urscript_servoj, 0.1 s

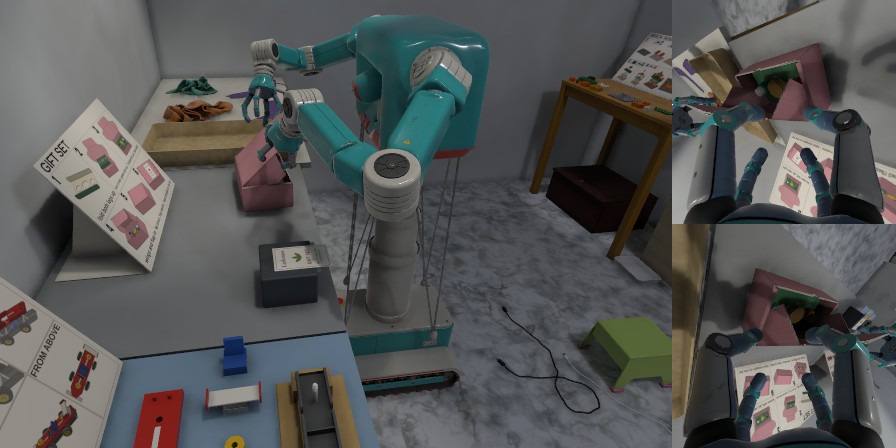R joints 44 54 -37 119 86 -69 -12, 419 -131 934, 11 64 -76, 25 72 64, 65, tips 0 -39 124, 39 0 123, 0 39 123, -39 0 124. L joints 40 62 -39 134 73 -60 13, 385 138 936, 26 -63 -73, -44 60 -67, 60, tips 0 37 123, 37 0 123, 0 -36 123, -37 0 123. Torso joints 418. Base. Camera 408 1147 1365, -15 -83 -54, -99 16 3
servoj([0.7683, 0.9387, -0.6398, 2.0751, 1.4925, -1.2034, -0.2143]) # right
rq_move(123) # right
set_thumb([0.000, -0.039, 0.124]) # right
set_index([0.039, 0.000, 0.123]) # right
set_middle([0.000, 0.039, 0.123]) # right
set_ring([-0.039, 0.000, 0.124]) # right
servoj([0.6919, 1.0775, -0.6729, 2.3306, 1.2790, -1.0513, 0.2262]) # left
rq_move(134) # left
set_thumb([0.000, 0.037, 0.123]) # left
set_index([0.037, 0.000, 0.123]) # left
set_middle([0.000, -0.036, 0.123]) # left
set_ring([-0.037, 0.000, 0.123]) # left
set_torso([0.418])
set_base([0.000, 0.000, 0.0000])

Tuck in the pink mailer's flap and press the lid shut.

servoj([0.7904, 0.9965, -0.5620, 1.9821, 1.7005, -1.2790, -0.1662]) # right
rq_move(41) # right
set_thumb([0.000, -0.062, 0.124]) # right
set_index([0.062, 0.000, 0.123]) # right
set_middle([0.000, 0.062, 0.123]) # right
set_ring([-0.062, 0.000, 0.124]) # right
servoj([0.5303, 1.0999, -0.5616, 2.2926, 1.4781, -0.8574, 0.1821]) # left
rq_move(154) # left
set_thumb([0.000, 0.032, 0.123]) # left
set_index([0.032, 0.000, 0.123]) # left
set_middle([0.000, -0.032, 0.123]) # left
set_ring([-0.033, 0.000, 0.123]) # left
set_base([0.000, 0.000, -0.0001])
